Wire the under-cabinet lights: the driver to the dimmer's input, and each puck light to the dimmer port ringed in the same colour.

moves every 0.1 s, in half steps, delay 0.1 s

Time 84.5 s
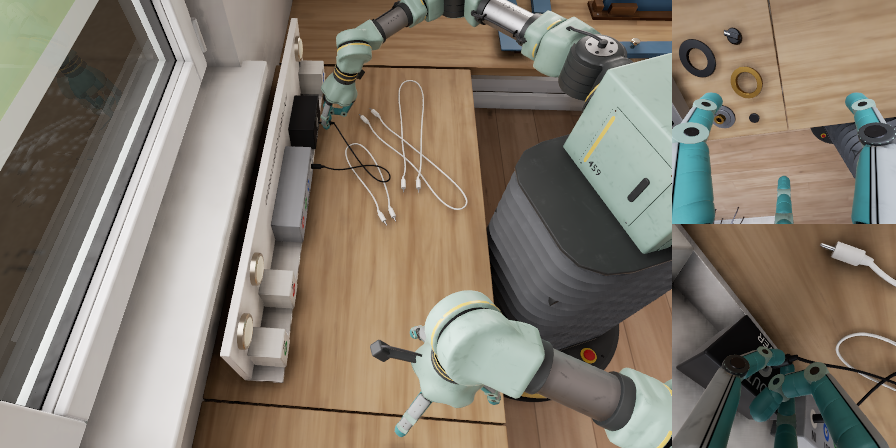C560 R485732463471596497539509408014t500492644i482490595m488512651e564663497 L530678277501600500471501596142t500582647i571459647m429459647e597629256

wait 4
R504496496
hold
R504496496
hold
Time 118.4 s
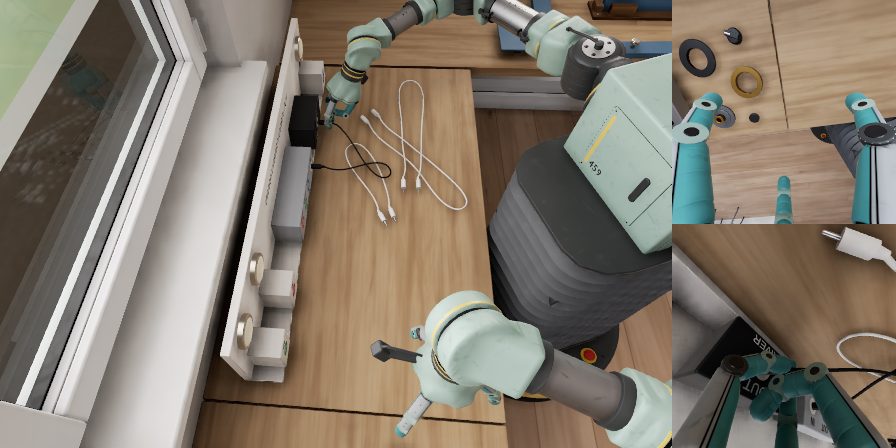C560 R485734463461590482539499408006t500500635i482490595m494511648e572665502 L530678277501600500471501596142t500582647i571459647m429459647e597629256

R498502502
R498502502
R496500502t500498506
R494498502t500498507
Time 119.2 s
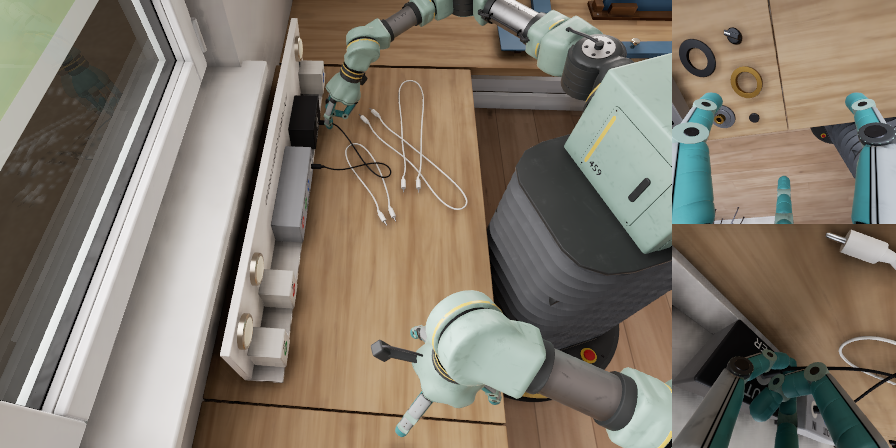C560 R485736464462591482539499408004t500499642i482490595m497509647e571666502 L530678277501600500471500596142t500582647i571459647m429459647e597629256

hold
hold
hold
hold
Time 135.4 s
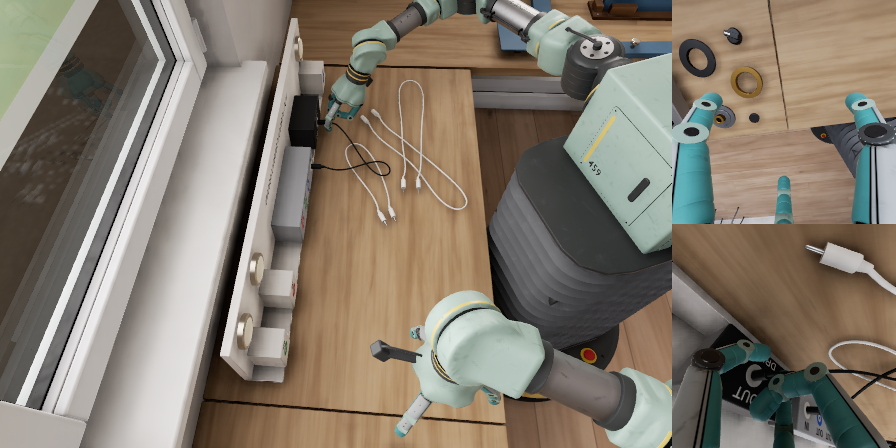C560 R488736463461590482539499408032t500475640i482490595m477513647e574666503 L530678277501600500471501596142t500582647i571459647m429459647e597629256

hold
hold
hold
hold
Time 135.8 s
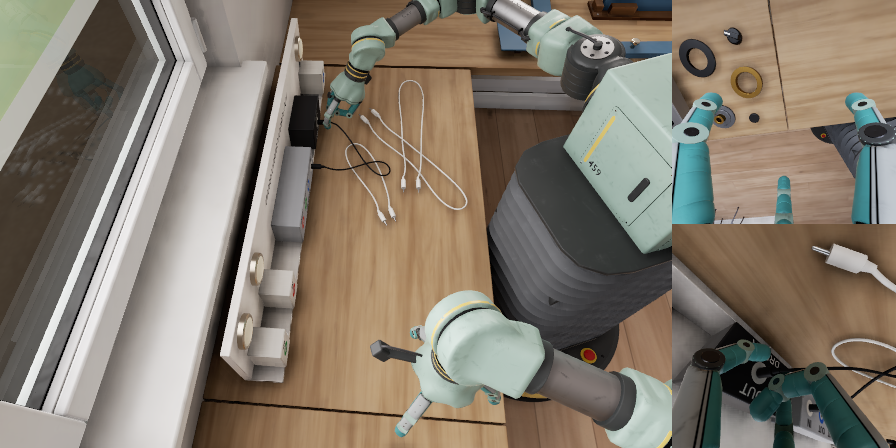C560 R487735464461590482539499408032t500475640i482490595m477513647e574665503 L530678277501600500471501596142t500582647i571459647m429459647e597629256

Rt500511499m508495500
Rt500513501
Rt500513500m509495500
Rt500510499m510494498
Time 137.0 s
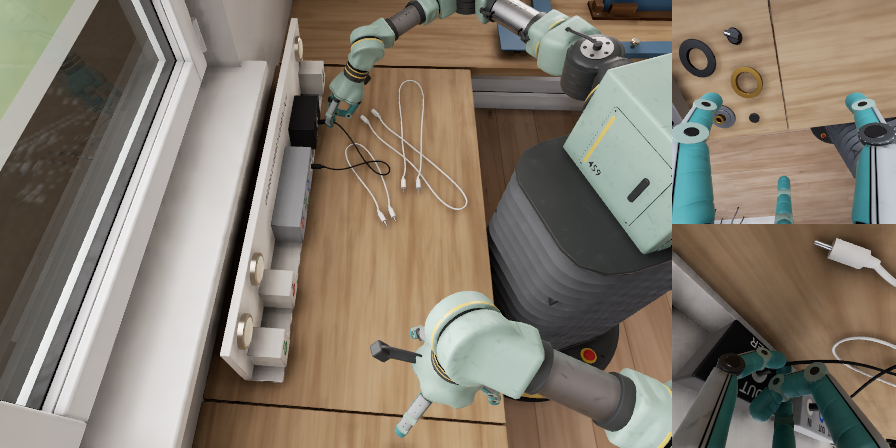C560 R487735464461590482539499408008t500493639i482490595m492505646e573665503 L530678277501600500471501596142t500582647i571459647m429459647e597629256

Rt500501497
Rt500503496
Rt500505496
Rt500503500
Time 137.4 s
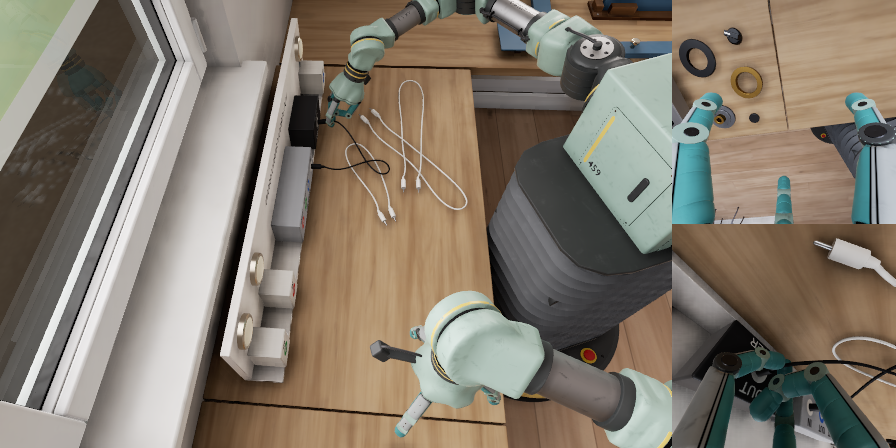C560 R487735464461590482539499408007t500493637i482490595m495505644e573665503 L530678277501600500471501596142t500582647i571459647m429459647e597629256

Rt500501502m511493493
R502496502m512493492
R500494502t500500502m512493491
R496496502t500502500m513493491
R492494502t500503499
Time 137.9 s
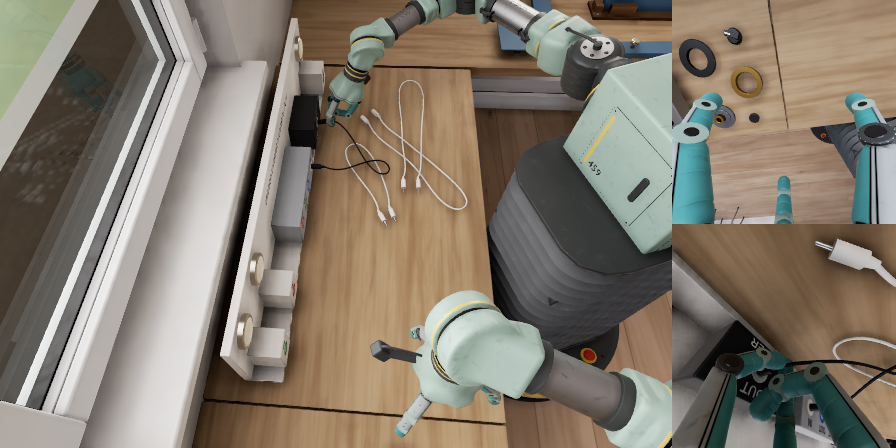C560 R487735464461590482539499408006t500494638i482490595m496506644e573666503 L530678277501600500471501596142t500582647i571459647m429459647e597629256

R490494502t500503497m512492491
R488494502t500502497
Rt500500497
Rm511490491
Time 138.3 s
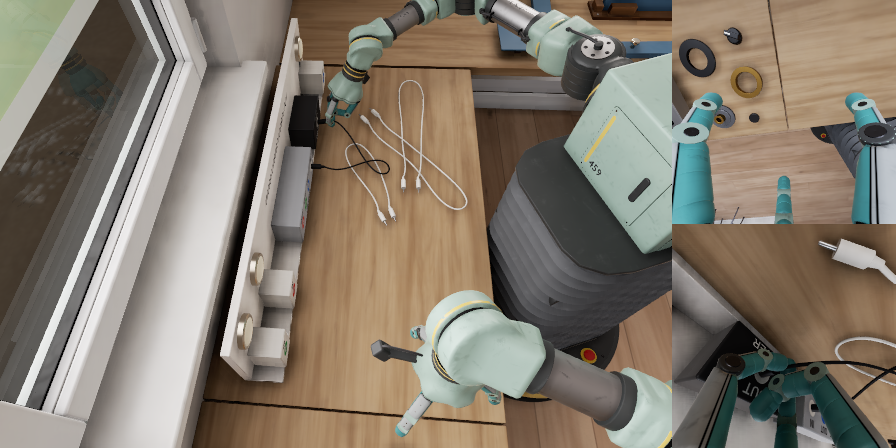C560 R486735464462591482539499408005t500496636i482490595m498508643e572666502 L530678277501600500471500596142t500582647i571459647m429459647e597629256

hold
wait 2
Rt500499505
Rt500499506
Rt500498507
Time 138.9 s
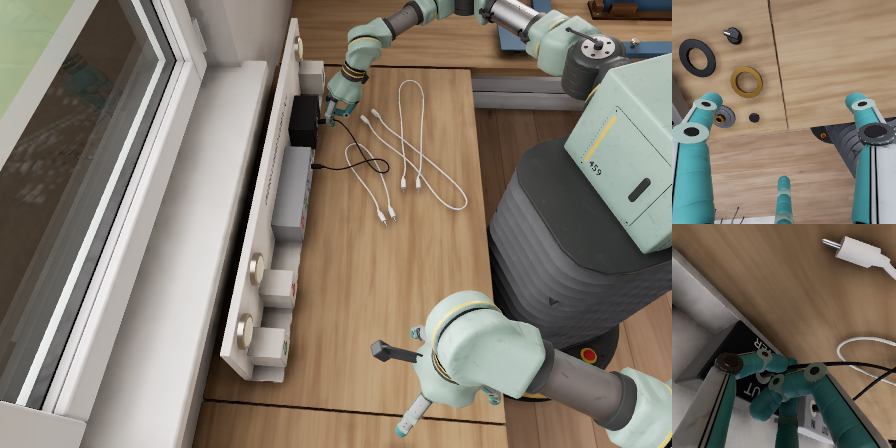C560 R486735465461591482539499408006t500497635i482490595m500509643e572666502 L530678277501600500471500596142t500582647i571459647m429459647e597629256

hold
Rt500495506
Rt500492505
R494494494
R492494492
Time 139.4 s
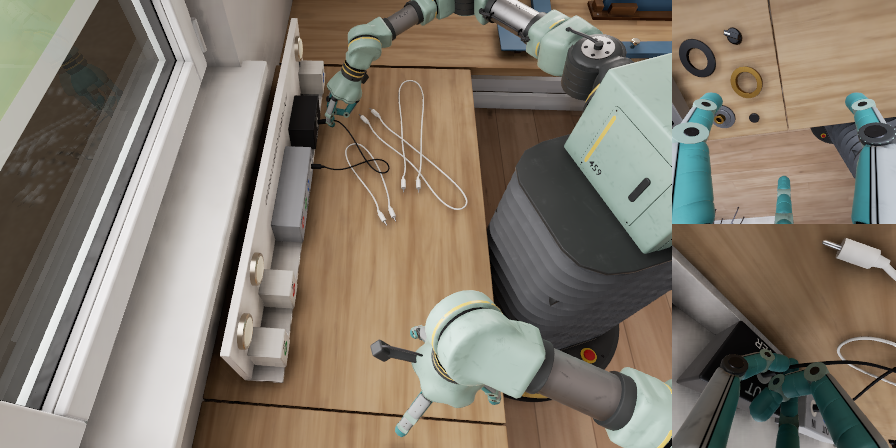C560 R486735465461591482539499408006t500497636i482490595m499510644e572666502 L530678277501600500471501596142t500582647i571459647m429459647e597629256

R492496492
R492496490
R492496490
R494496490e486494492
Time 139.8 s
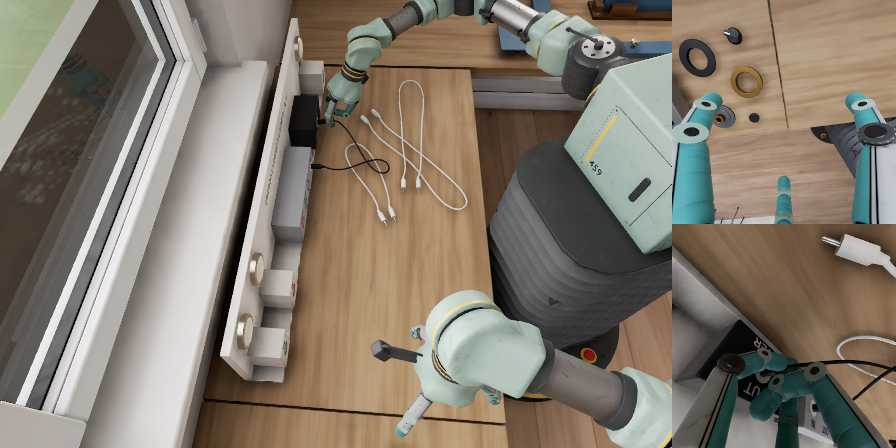C560 R485735464461590482539499408008t500491640i482490595m503507641e571666502 L530678277501600500471501596142t500582647i571459647m429459647e597629256

R498494496t500507495
Rt500509495
Rt500510494
Rt500510493
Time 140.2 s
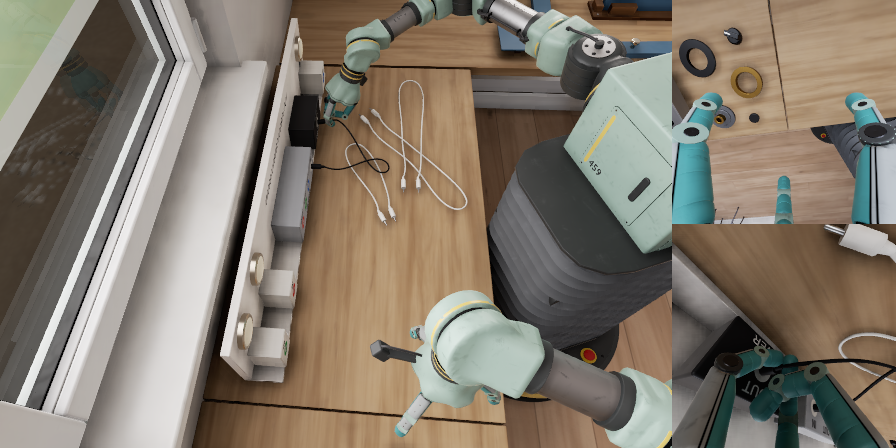C560 R484735463461591483539499408008t500491640i482490595m505505639e571665501 L530678277501600500471501596142t500582647i571459647m429459647e597628256

Rt500510493
Rt500510493
hold
hold
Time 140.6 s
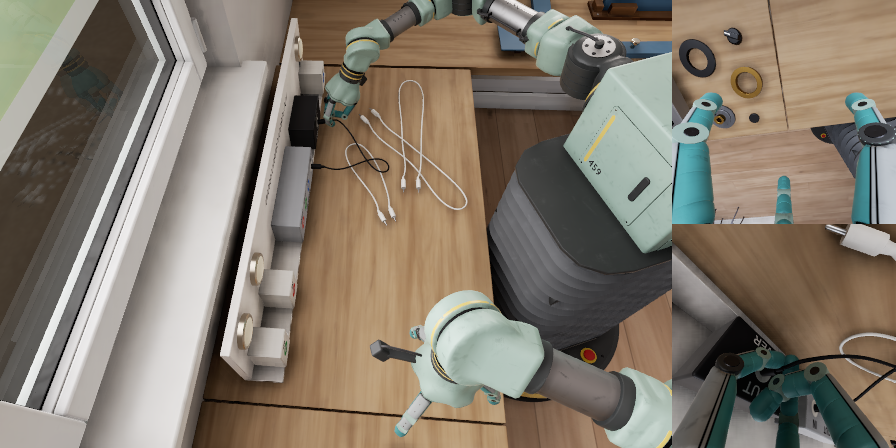C560 R484735463461591483539499408007t500493639i482490595m506506638e571665501 L530678277501600500471501596142t500582647i571459647m429459647e597629256

hold
hold
hold
hold
R506496494
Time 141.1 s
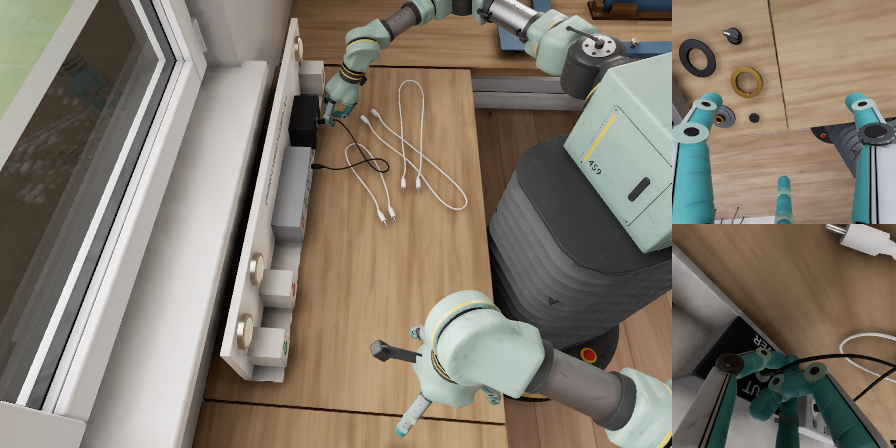C560 R484735463461590483539499408007t500493639i482490595m506506638e571665501 L530678277501600500471501596142t500582647i571459647m429459647e597629256

R512498494
R518500494
R522500494
hold
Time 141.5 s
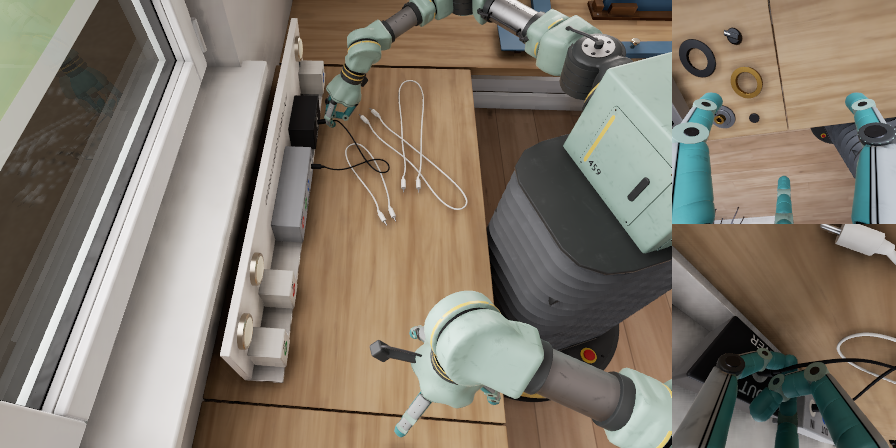C560 R485736462461590482539499408005t500495638i482490595m505504638e571665502 L530678277501600500471501596142t500582647i571459647m429459647e597629256

Rt500498502
Rt500497503
hold
Rt500499501
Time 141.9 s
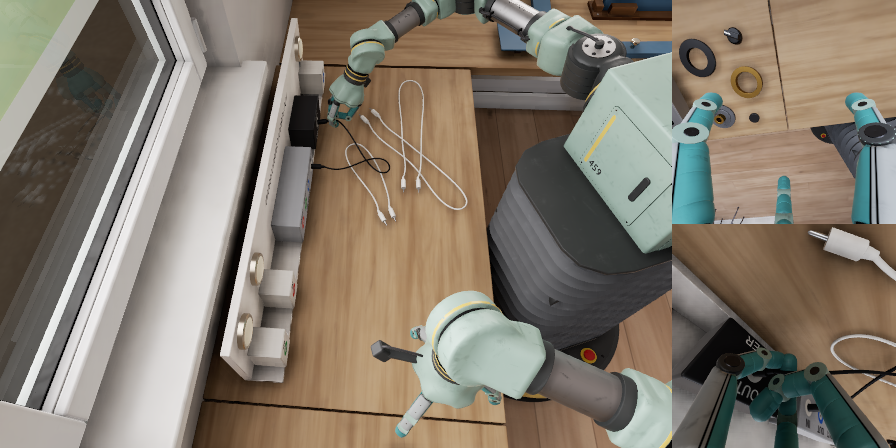C560 R487736462461590482539499408006t500493640i482490595m506502637e572665502 L530678277501600500471500596142t500582647i571459647m429459647e597628256

R504496500t500500501
Rt500489502m489501507
R504496500t500489501m488502505
Rt500488501m488503504
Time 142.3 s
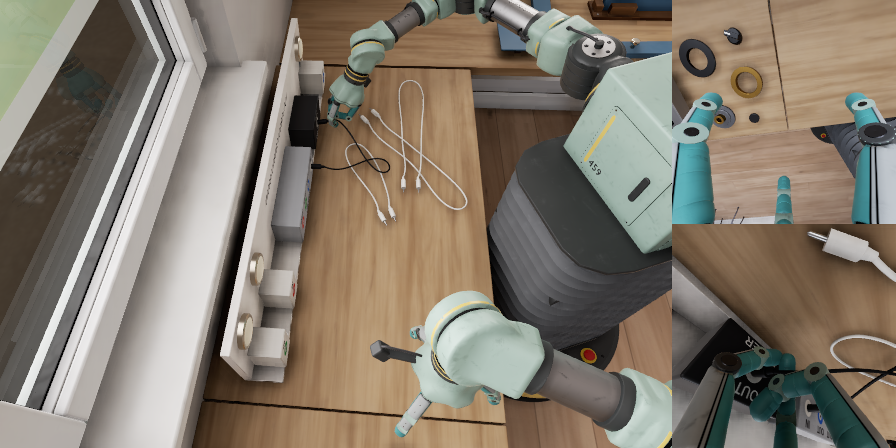C560 R487736462461590482539499408009t500486642i482490595m503502640e572665502 L530678277501600500471501596142t500582647i571459647m429459647e597628256

Rt500488501m490503502
Rm489505503
Rt500496499m489506503
Rt500500498m489506503
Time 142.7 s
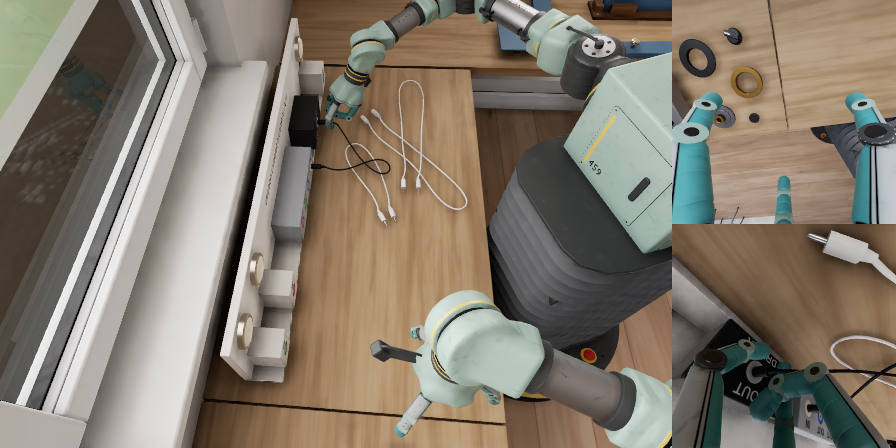C560 R487736462461590482539499408024t500473643i482490595m489507644e573665503 L530678277501600500471501596142t500582647i571459647m429459647e597628256

Rt500502498m490506502
hold
Rt500501499
hold
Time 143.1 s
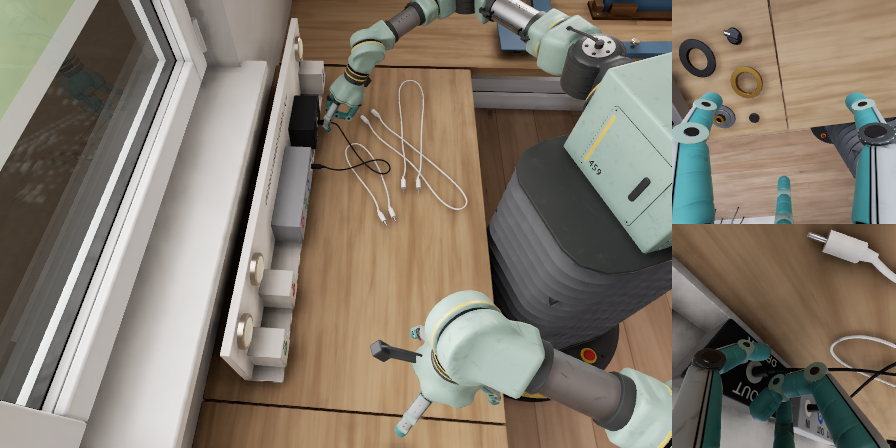C560 R487736462461590482539499408031t500474641i482490595m478513646e573665503 L530678277501600500471501596142t500582647i571459647m429459647e597629256

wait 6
R502492500500500492500
R500486502498502486500
R498482502496502480500
R496482502496502476500
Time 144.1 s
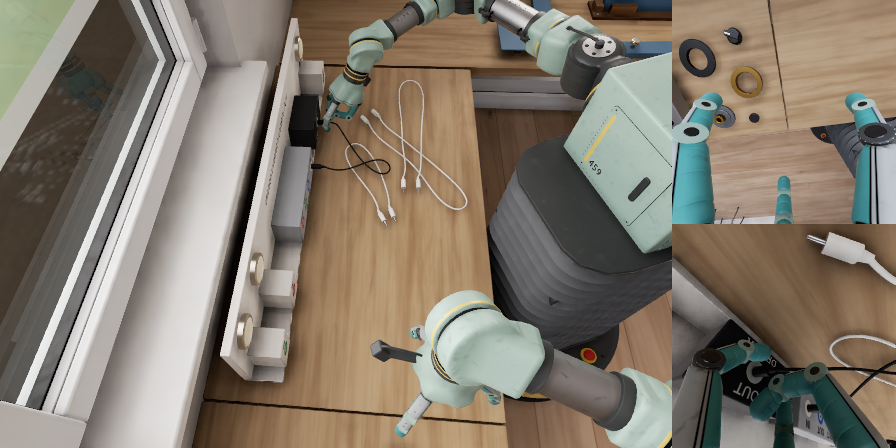C560 R487735462464591482539497408032t500475640i482490595m477513646e572665502 L530678277501600500471501596142t500582647i571459647m429459647e597629256

R496482502496502476500
R496482502496502476500
R500486500
R500490500498500490500
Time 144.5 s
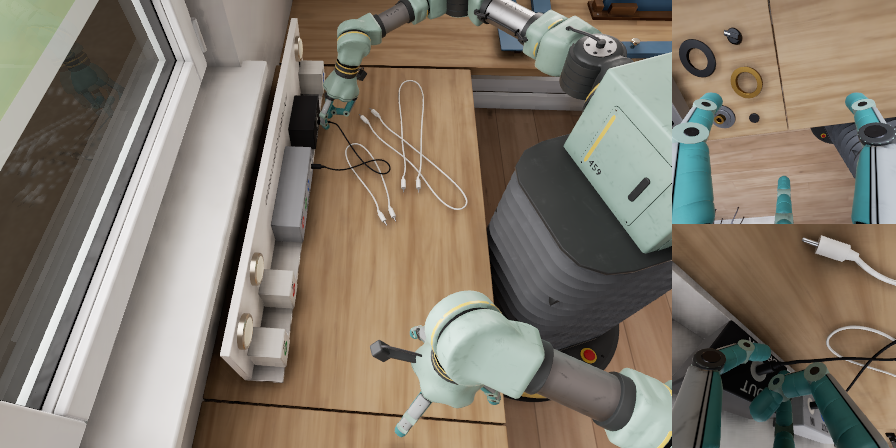C560 R486733463477595480536490407032t500475640i482490595m477513646e566664498 L530678277501600500471501596142t500582647i571459647m429459647e597629256

R502494498
hold
hold
hold
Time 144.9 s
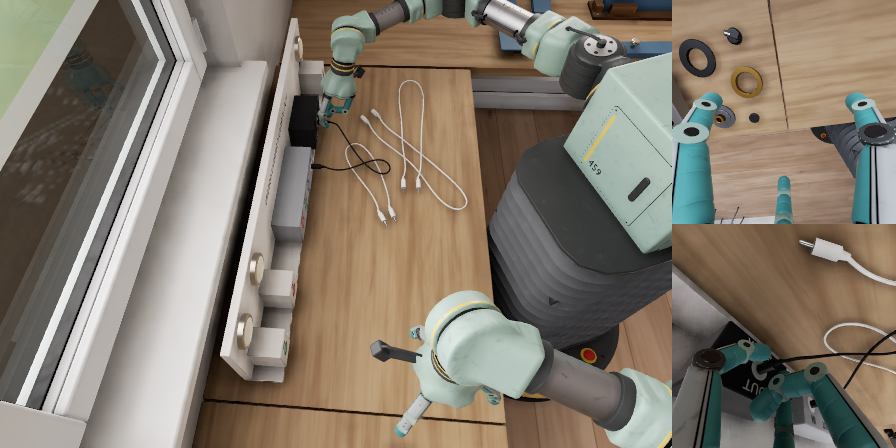C560 R486732463480596480536488408032t500475640i482490595m477513646e565664497 L530678277501600500471501596142t500582647i571459647m429459647e597628256

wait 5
R502496502
R500496502
hold
hold
R502496500
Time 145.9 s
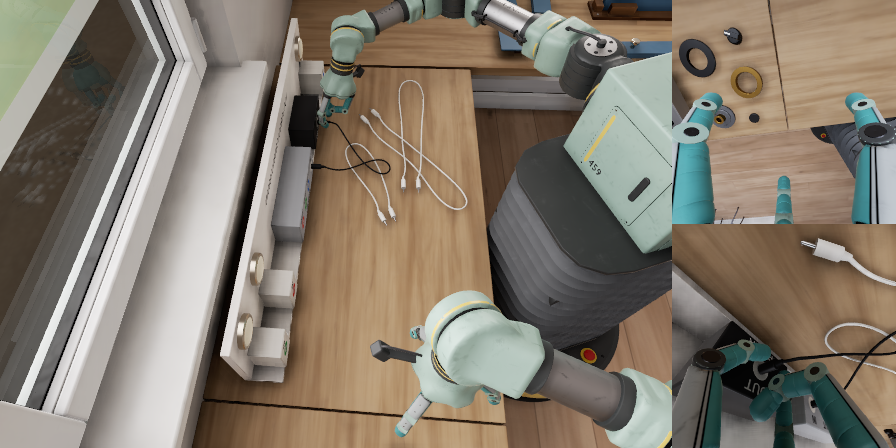C560 R486732463480596480536488408032t500475640i482490595m477513646e565664497 L530678277501600500471501596142t500582647i571459647m429459647e597628256

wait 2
Rt500511503m507496501
Rt500510503
Rt500512501m507496501
Rt500515498m507496501
